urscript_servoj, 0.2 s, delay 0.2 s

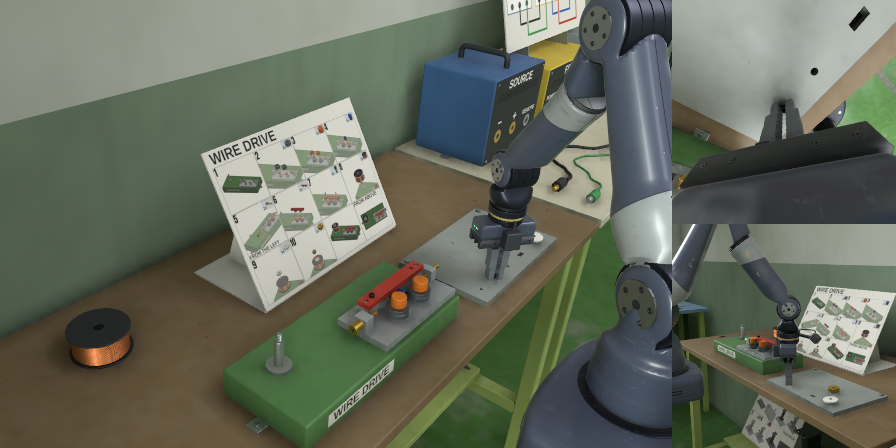R joints 31 39 104 0 37 4, 391 -194 24, 0 0 -100, -57 -82 0, 8. Torso joints 530. Base. Camera -40 824 719, 55 -67 -49, -76 -65 4
servoj([0.5330, 0.6854, 1.8192, 0.0065, 0.6382, 0.0725])
rq_move(235)
set_torso([0.530])
set_base([0.000, 0.000, 0.0000])

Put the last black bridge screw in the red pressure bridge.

servoj([0.5117, 0.5992, 1.8166, 0.0055, 0.7263, 0.0079])
rq_move(255)
